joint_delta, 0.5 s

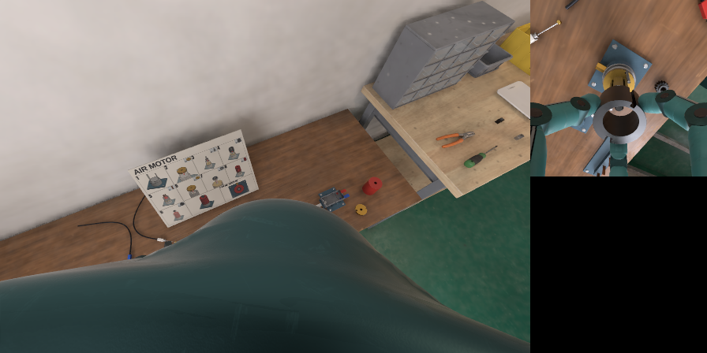R joints -101 3 96 -36 -83 -113, 75 348 143, -1 0 -100, -83 -56 1, 43, tips 0 -29 152, 27 15 152, -26 15 152. Torso joints 834. Base. Camera 91 9 948, 44 6 -90, 14 -99 0

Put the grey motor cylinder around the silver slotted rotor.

R500499466496529521485t500521492i476482487m525484487 B500500500
